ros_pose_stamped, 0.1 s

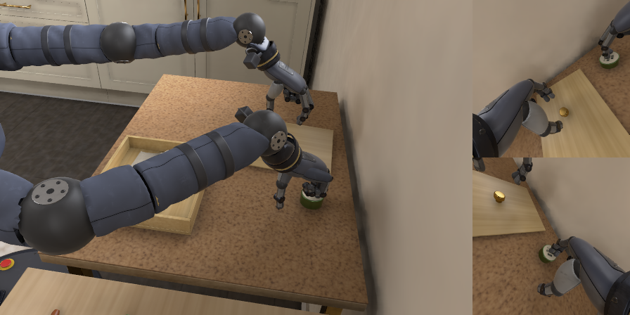R 757 -163 38, 3 0 -100, 95 32 3, 72, tips 15 3 124, 24 91 125, 6 89 125, -10 40 66, -22 39 60. L 781 62 89, 0 0 -100, -96 28 0, 52, tips 15 -14 125, 24 -81 125, 6 -81 125, -10 -41 66, -21 -39 60. Base. Camera 529 -694 557, 14 78 -61, 99 -14 5
right_pose: {position: {x: 0.7575, y: -0.1633, z: 0.0378}, orientation: {x: 0.581, y: 0.814, z: 0.010, w: 0.011}}
right_gripper: {position: 0.0718}
right_thumb: {thumb_x: 0.0154, thumb_y: 0.0032, thumb_z: 0.1243}
right_index: {index_x: 0.0235, index_y: 0.0907, index_z: 0.1253}
right_middle: {middle_x: 0.0063, middle_y: 0.0893, middle_z: 0.1249}
right_ring: {ring_x: -0.0098, ring_y: 0.0402, ring_z: 0.0659}
right_little: {little_x: -0.0216, little_y: 0.0392, little_z: 0.0596}
left_pose: {position: {x: 0.7807, y: 0.0616, z: 0.0888}, orientation: {x: 0.600, y: -0.800, z: 0.001, w: 0.000}}
left_gripper: {position: 0.0517}
left_thumb: {thumb_x: 0.0149, thumb_y: -0.0138, thumb_z: 0.1247}
left_index: {index_x: 0.0236, index_y: -0.0805, index_z: 0.1253}
left_middle: {middle_x: 0.0062, middle_y: -0.0805, middle_z: 0.1252}
left_ring: {ring_x: -0.0100, ring_y: -0.0405, ring_z: 0.0661}
left_little: {little_x: -0.0214, little_y: -0.0394, little_z: 0.0597}
base: {forward: 0.0000, left: 0.0000, turn_left: 0.000}

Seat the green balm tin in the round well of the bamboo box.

right_pose: {position: {x: 0.7559, y: -0.1642, z: 0.0386}, orientation: {x: 0.581, y: 0.814, z: -0.001, w: 0.001}}
right_gripper: {position: 0.0732}
right_thumb: {thumb_x: 0.0153, thumb_y: 0.0033, thumb_z: 0.1243}
right_index: {index_x: 0.0236, index_y: 0.0905, index_z: 0.1254}
right_middle: {middle_x: 0.0071, middle_y: 0.0926, middle_z: 0.1266}
right_ring: {ring_x: -0.0098, ring_y: 0.0402, ring_z: 0.0654}
right_little: {little_x: -0.0214, little_y: 0.0391, little_z: 0.0596}
left_pose: {position: {x: 0.7824, y: 0.0615, z: 0.0874}, orientation: {x: 0.600, y: -0.800, z: 0.001, w: 0.001}}
left_thumb: {thumb_x: 0.0149, thumb_y: -0.0136, thumb_z: 0.1247}
left_index: {index_x: 0.0236, index_y: -0.0809, index_z: 0.1256}
left_middle: {middle_x: 0.0063, middle_y: -0.0807, middle_z: 0.1252}
left_ring: {ring_x: -0.0100, ring_y: -0.0408, ring_z: 0.0661}
left_little: {little_x: -0.0211, little_y: -0.0394, little_z: 0.0602}
base: {forward: 0.0002, left: 0.0000, turn_left: 0.000}
